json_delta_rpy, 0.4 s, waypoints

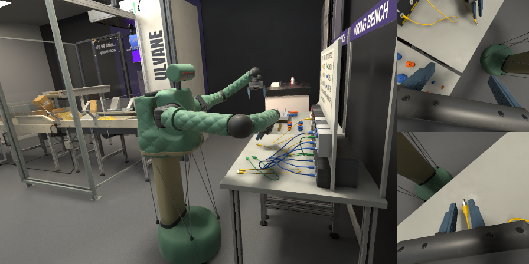R 579 146 909, -50 28 -82, 49 87 0, 24. L 517 460 1164, 13 -40 -91, -95 -32 0, 110. Base. Camera 860 -1398 1374, -42 87 -24, 91 41 -10

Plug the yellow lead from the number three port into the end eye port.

{"right": {"position": {"x": 1.3, "y": -0.4, "z": -41.8}, "rotation": {"roll": -0.1, "pitch": 0.1, "yaw": -0.6}}, "left": {"position": {"x": -0.1, "y": 0.0, "z": 0.1}}}
